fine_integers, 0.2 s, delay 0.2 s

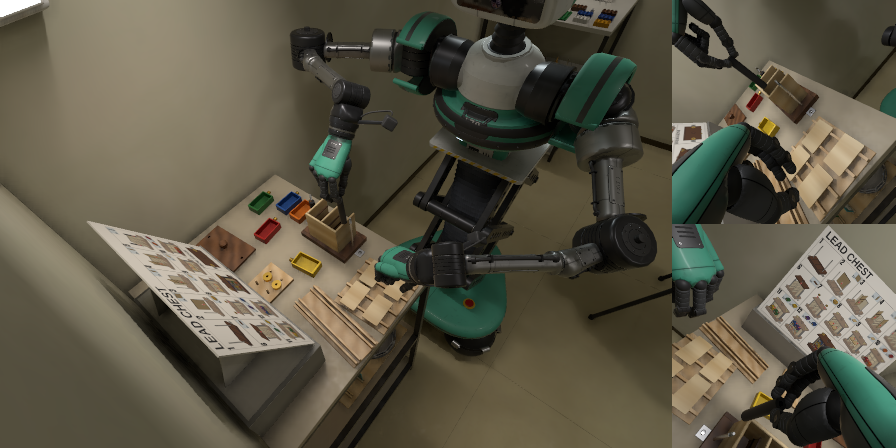R 459 -141 1048, 0 1 -100, 99 16 1, 6, tips 15 36 124, 24 59 125, 6 57 125, -10 43 56, -22 42 51. L 520 79 964, 9 -2 -100, 21 98 0, 13, tips 15 -33 124, 24 -61 125, 7 -61 125, -10 -40 66, -21 -39 60. Base. Camera 862 297 1672, -41 -48 -78, -67 74 -9
45921,-14082,104768,-20343,-23886,-161,650,1485,3633,12394,2404,5883,12480,568,5683,12532,-1044,4276,5597,-2195,4171,5071,51995,7919,96439,3183,30370,-93,1323,1468,-3256,12418,2381,-6071,12504,652,-6085,12492,-969,-4030,6591,-2130,-3932,5967,0,0,0

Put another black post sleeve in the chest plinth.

43225,-13764,104460,-19185,-24739,-99,0,1521,4527,12111,2302,5393,12324,559,5174,12321,-1068,4282,5590,-2144,4177,5092,52009,7932,96430,3182,30367,-85,1318,1465,-3261,12395,2437,-6138,12532,650,-6091,12489,-969,-4030,6598,-2118,-3941,5968,5,-1,0
